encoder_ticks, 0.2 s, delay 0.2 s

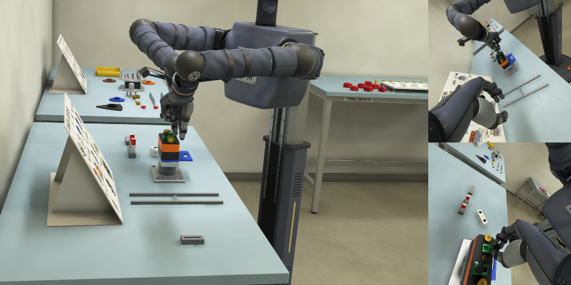R joints 97 4 -104 88 120 -106 -142, 395 -16 1026, 1 0 -100, -71 -70 -1, 9, tips 15 34 124, 24 60 125, 7 57 125, -10 42 56, -22 42 51. L joints 100 42 -105 56 138 -92 -98, 582 291 1088, 0 0 -100, 34 94 0, 26, tips 14 -26 124, 24 -67 125, 6 -67 125, -10 -40 66, -22 -39 60. Torso joints 755. Base. Camera 1465 1550 1490, -60 -76 -27, -79 60 8
3154,2092,860,3054,3411,843,438,9,15,34,124,24,60,125,7,57,125,-10,42,56,-22,42,51,3186,2529,848,2687,3615,1002,935,26,14,-26,124,24,-67,125,6,-67,125,-10,-40,66,-22,-39,60,755,0,0,2048

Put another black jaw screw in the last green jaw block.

3153,2094,859,3055,3407,842,432,0,16,44,121,23,55,124,6,52,123,-10,42,56,-21,42,51,3186,2529,848,2687,3615,1002,935,26,14,-26,124,24,-67,125,6,-67,125,-10,-40,66,-21,-39,60,755,0,0,2048
